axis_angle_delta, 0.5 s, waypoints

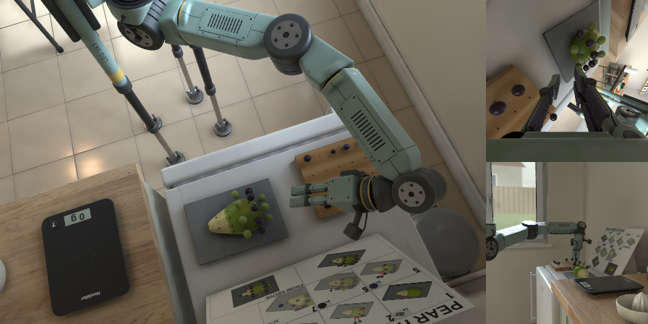R 771 38 940, -50 -52 -69, -49 -49 72, 25. Base. Camera 861 -132 1699, -30 14 -94, 59 81 -6

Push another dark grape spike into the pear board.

position: 3.3 5.8 1.5; rotation: 0.64 -0.34 -0.69 32.2
base: 0.0 0.0 0.0
